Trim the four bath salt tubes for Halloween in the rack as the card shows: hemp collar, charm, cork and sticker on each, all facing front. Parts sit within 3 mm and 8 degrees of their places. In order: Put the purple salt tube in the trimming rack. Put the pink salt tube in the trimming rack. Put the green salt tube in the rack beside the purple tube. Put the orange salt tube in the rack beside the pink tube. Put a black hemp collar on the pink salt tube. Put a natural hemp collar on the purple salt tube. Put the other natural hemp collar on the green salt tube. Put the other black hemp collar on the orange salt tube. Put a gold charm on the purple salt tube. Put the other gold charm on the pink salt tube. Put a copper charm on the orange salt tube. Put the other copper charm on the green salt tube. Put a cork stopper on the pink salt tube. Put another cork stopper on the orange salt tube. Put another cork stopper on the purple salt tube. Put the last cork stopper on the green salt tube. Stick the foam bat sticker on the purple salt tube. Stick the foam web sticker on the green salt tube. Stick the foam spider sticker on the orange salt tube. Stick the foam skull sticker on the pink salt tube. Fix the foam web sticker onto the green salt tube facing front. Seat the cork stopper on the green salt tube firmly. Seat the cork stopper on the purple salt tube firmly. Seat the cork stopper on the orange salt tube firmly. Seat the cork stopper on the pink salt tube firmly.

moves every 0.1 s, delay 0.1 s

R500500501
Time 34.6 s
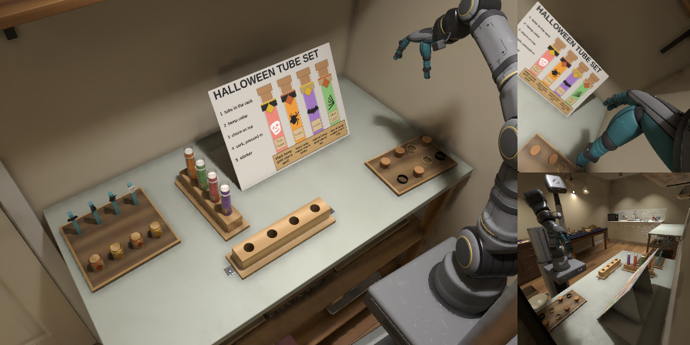C548 R603656480500600500448500586081t513490603i520589604m505589605e625630384

hold
Ri501500500
Rm501500500
Ri502500500m502500500
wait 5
R500497500
R500490500e500491500
R500481500e500482500
R500471501e500474501
R500466501e500471502
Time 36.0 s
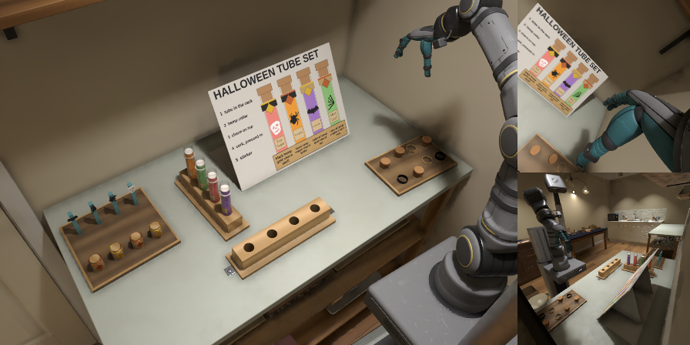C548 R603654480500600500448500586081t513490603i520589604m505589605e625628384

R500466501e500471502
R500470501e500471500
R500478500e500471498
hold
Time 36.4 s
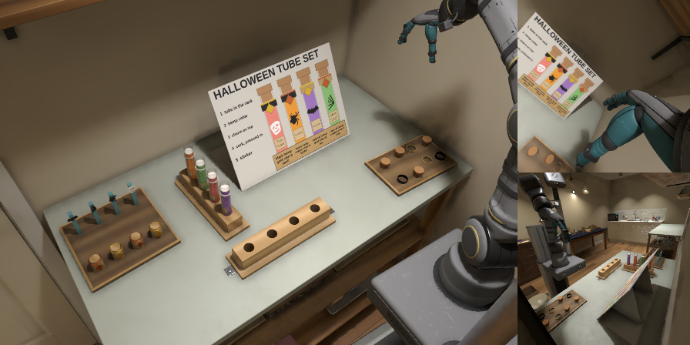C548 R603644480500600500448500586081t513490603i520589604m505589605e625620385

hold
hold
hold
hold
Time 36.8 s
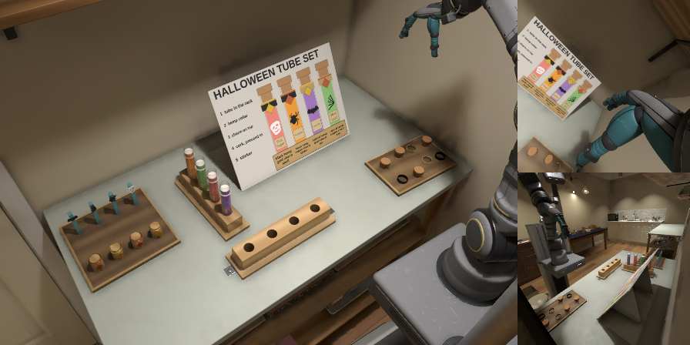C548 R603641480500600500448500586081t513490603i520589604m505589605e625615384

B500503501
B501513503
B503528507
B504544510
B504555513
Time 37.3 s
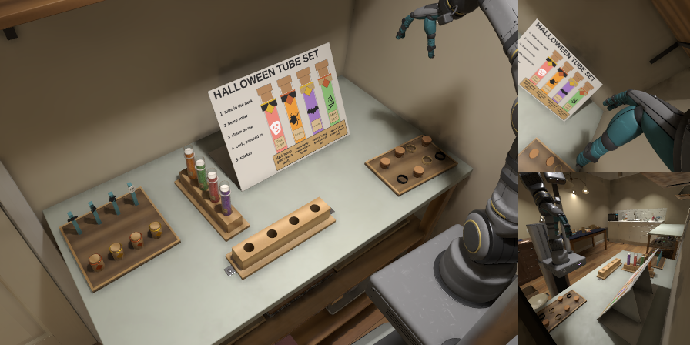C548 R599641478500600500448500585081t513490603i520589604m505589605e620615382

B505562514
B505562515
B505557513
B503546511
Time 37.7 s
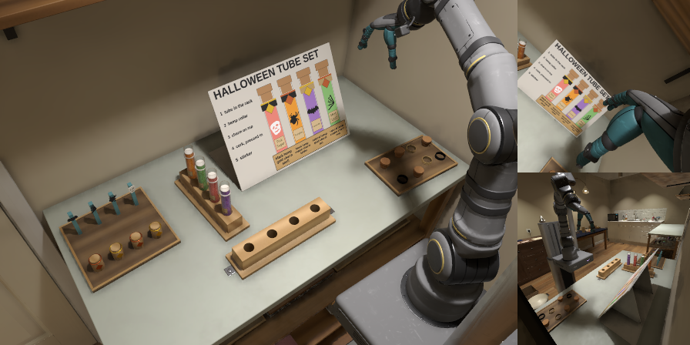C548 R572641466500600500445500583081t513490603i520589604m505589605e599615371

R503500502 B503532508
B501516504
hold
hold
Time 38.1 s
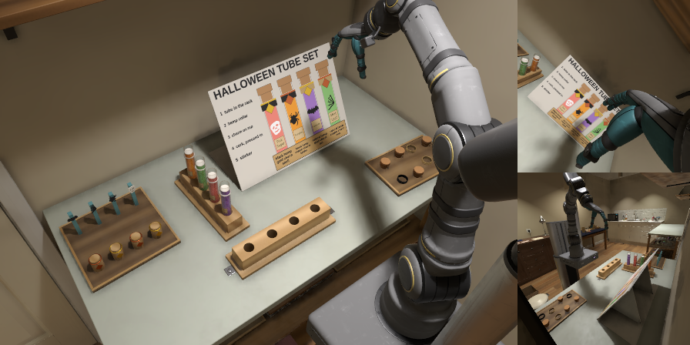C548 R557641458500600500443500582081t513490603i520589604m505589605e586615364

hold
hold
hold
hold
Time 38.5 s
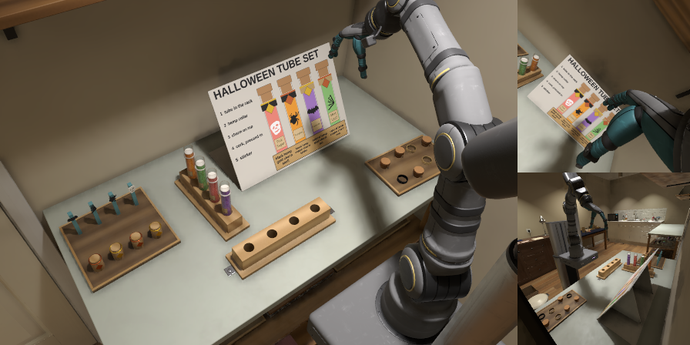C548 R557641458500600500443500582081t513490603i520589604m505589605e586615364

R488504494500498500500t500502501i500495501m500498500
R475509487500495500500t500507501i500490501m500492500
R458518479500492500500t500512501i500486501m500488500
R448526473500490500500t500512501i500488500m500488500
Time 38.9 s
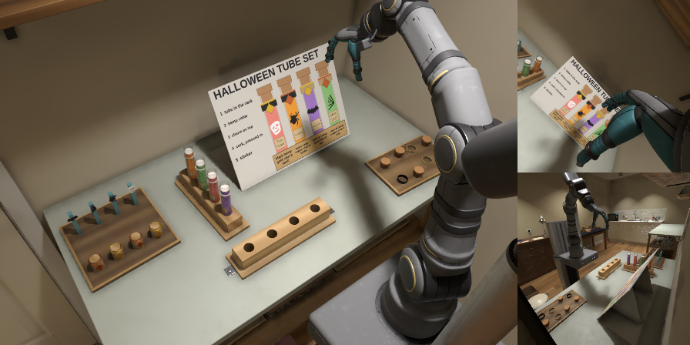C548 R554642456500600500441500580078t513492604i520582606m505585605e586614363

R442533469500488500500i500489500m500488500
R440537466500488500500t500506499i500496500m500489500
R440540466500487500500t500503498i500496500m500495500
R440541467500488500500t500507499i500497500m500496500
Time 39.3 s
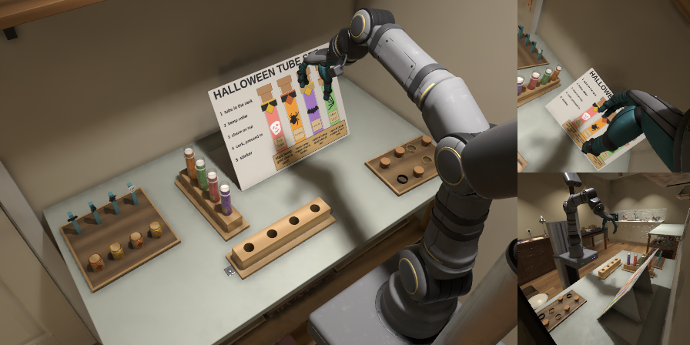C548 R539650448500600500433500574055t513504605i520570606m505572605e585614358

R439542468499487500500t500502500i500496500m500497500
R438542468499487500500t500512499i500491499m500491498
R439543469499487501500t500503500i500499500m500499500
R440543470500487501500t500511499i500496499m500496499
